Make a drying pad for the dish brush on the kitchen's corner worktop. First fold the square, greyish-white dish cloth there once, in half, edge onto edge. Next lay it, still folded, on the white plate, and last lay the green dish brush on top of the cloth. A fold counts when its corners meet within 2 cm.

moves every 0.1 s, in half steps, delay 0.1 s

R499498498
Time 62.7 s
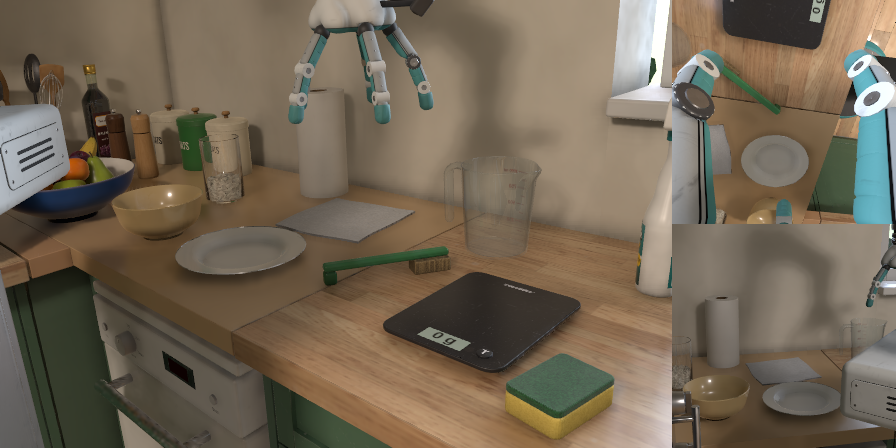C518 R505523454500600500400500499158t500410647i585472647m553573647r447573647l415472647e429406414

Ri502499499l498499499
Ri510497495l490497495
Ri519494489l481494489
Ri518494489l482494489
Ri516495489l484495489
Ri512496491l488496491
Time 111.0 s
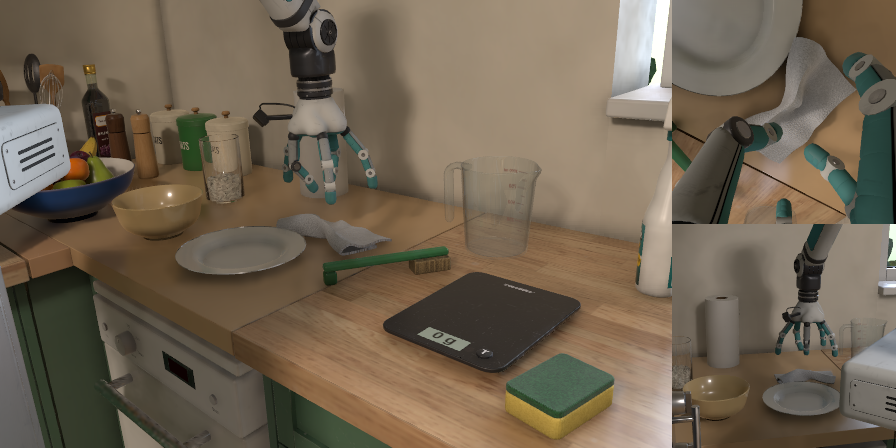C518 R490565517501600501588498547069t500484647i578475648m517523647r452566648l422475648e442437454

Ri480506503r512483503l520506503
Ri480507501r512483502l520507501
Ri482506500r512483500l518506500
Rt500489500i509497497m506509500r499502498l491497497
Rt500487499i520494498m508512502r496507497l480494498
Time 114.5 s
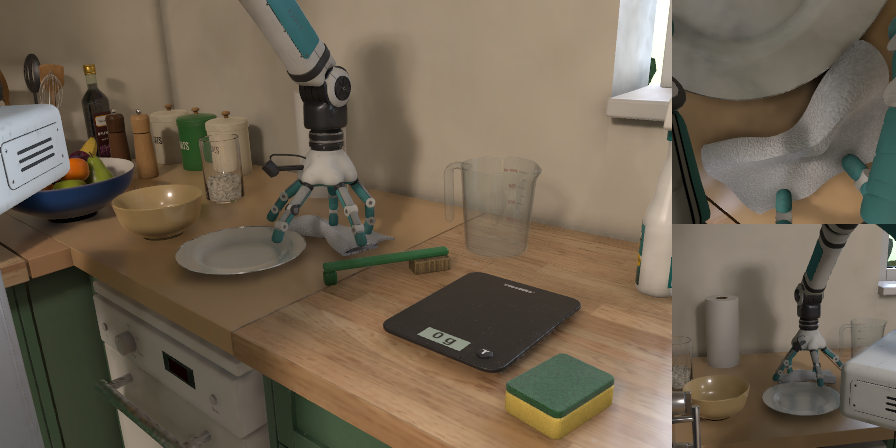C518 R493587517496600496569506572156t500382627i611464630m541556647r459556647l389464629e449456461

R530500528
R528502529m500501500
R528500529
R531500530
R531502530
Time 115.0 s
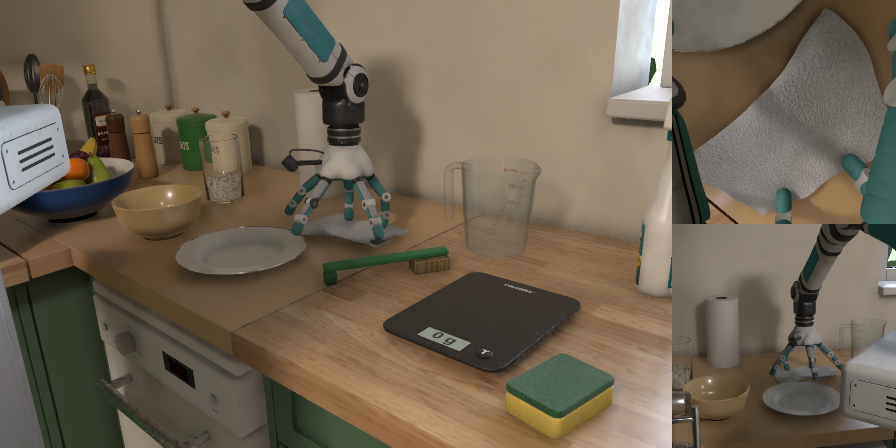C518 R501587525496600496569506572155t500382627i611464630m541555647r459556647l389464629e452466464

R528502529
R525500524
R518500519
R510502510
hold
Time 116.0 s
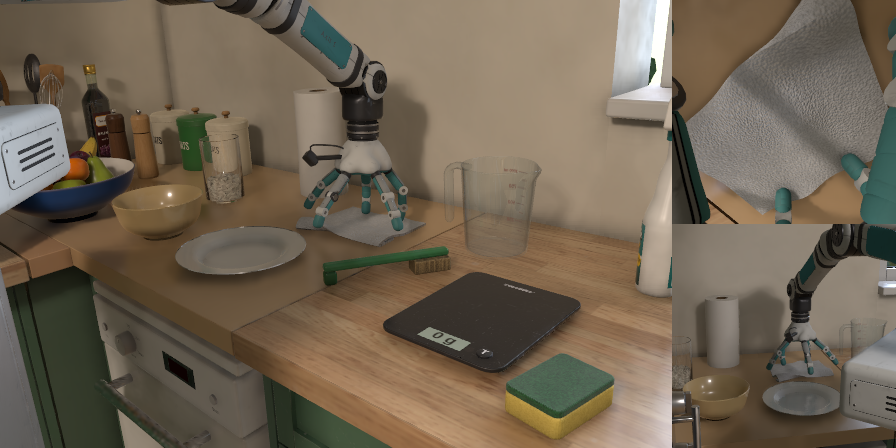C518 R509588533497600497568504573155t500382627i611464630m541555647r459556647l389464629e454479465

R523506518507494493500
R523506518508494494500
R524506520507492495500
R524506520505492497500
R523504518505494497500
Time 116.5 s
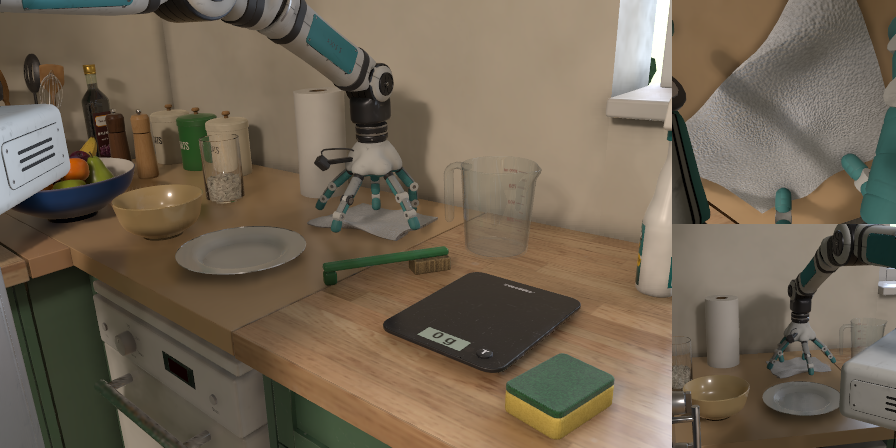C518 R516589539503600504563495578155t500382627i611464630m541555647r459556647l389464629e454487465

R522504517505494497500
R516504513502494496500
hold
R499502498500500500500
hold
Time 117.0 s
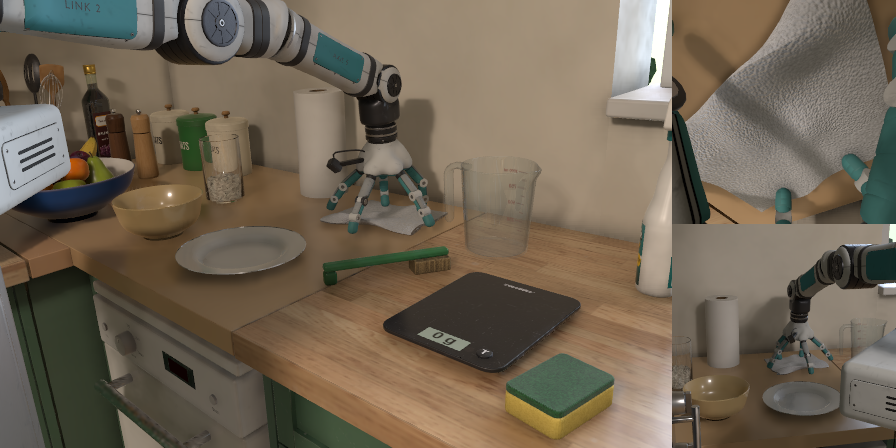C518 R521589543506600507559491580155t500382627i611464630m541555647r459556647l389464629e454496464

hold
Rm504507500r496507500
Rr496506501
Rm504507500
Rm504506500r496505500
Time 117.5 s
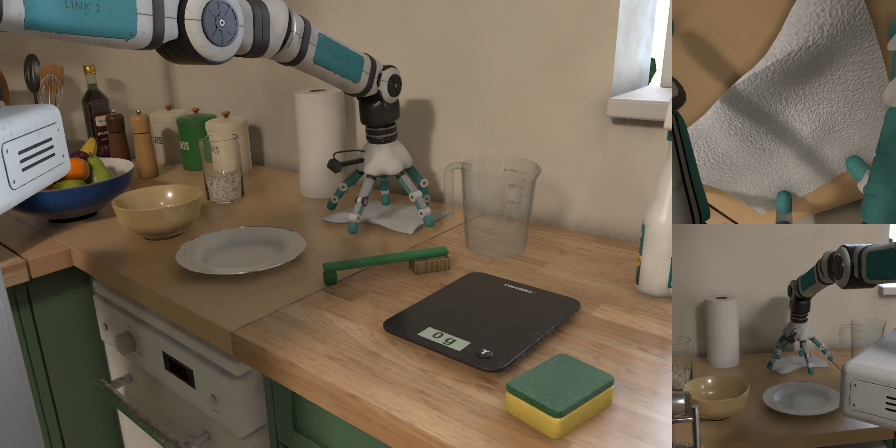C518 R521590543506600507560491580158t500382627i611464630m545562647r455561647l389464629e455496464

Rm504505500r496505500
Rr496506500
Rr496505500
Rr496504499
Rr497503499
hold
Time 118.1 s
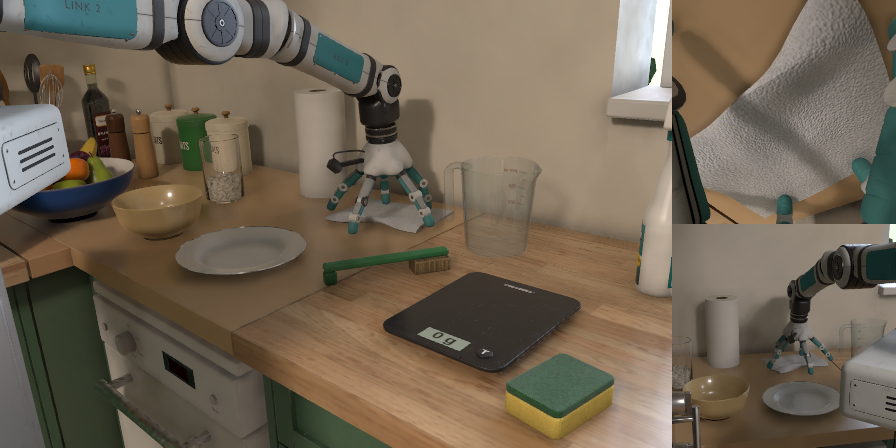C518 R521590543506600507560491580158t500382627i611464630m547566647r452568647l389464629e454496464

hold
R495484493
R493468490
R491446487500502500500
R483432480498506501500
R472430464496516505500
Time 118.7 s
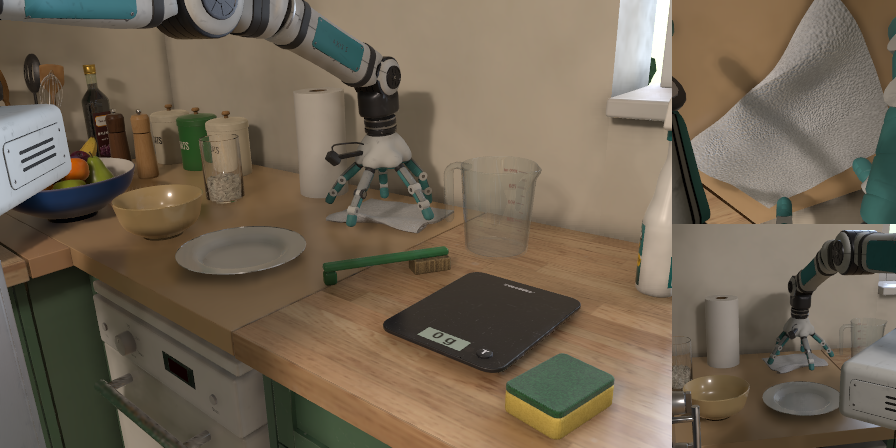C518 R520582541506600507560491579158t500382627i611464630m548566647r450569647l389464629e455479464

R463440448495524506500
R460448440495530506500
R460454440493530507500
R468466454493524507500
R479478471495516503500
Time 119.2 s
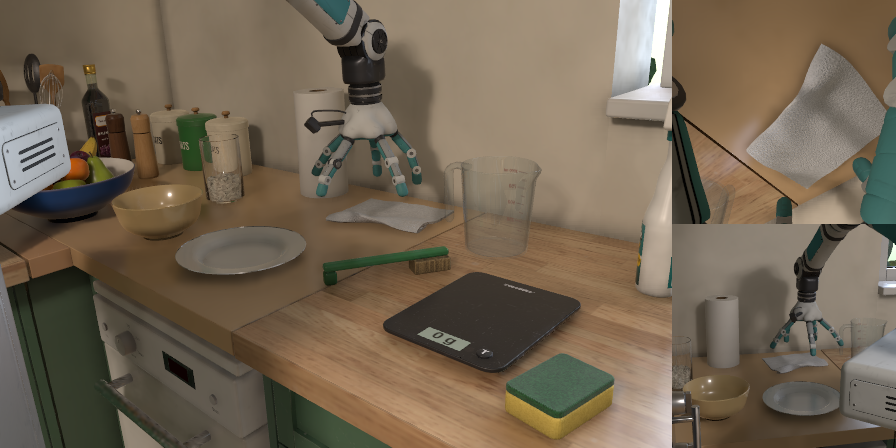C518 R510568528502600502577498563158t500382627i611464630m548566647r450569647l389464629e451454459

R490490485497508502500
hold
R498498497
hold
Rt500501500m496494500r495506498
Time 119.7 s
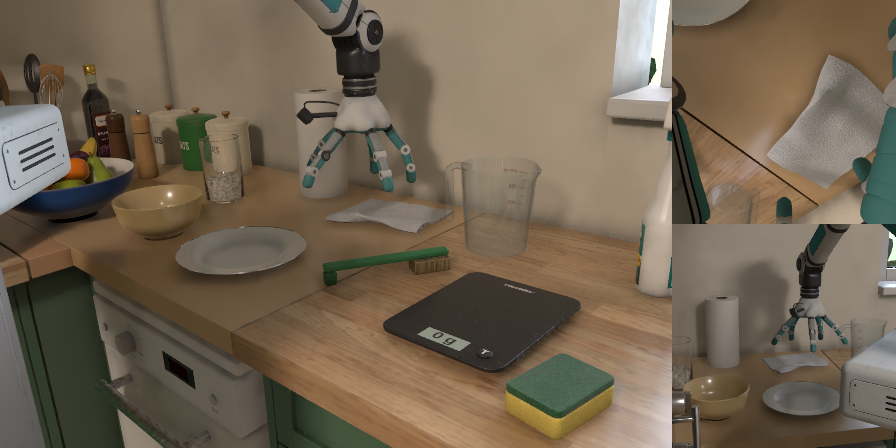C518 R509566525500600500581500559158t500382627i611464630m548566647r450569647l389464629e451452458

Rt500514511m488483503r488516491
Rt500526519m488483503r489516491
Rt500524515m488484501r489515489
Rt500531514m488484500r490513489
Rt500532510m489485499
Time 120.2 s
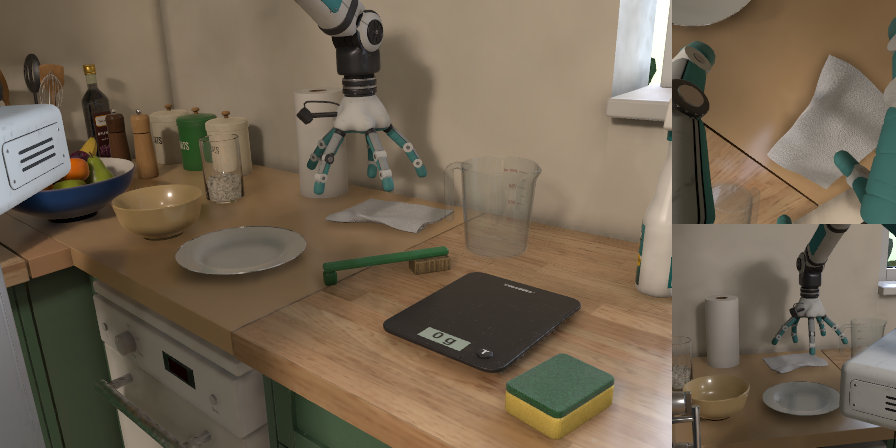C518 R509566525500600500581500559154t500411646i611464630m533545649r435589635l389464629e451453458

Rt500533508m491487500
Rt500533503m491488499
Rt500528500m492489499
Rt500521498m491489498r500501499
Rt500515496m494492498
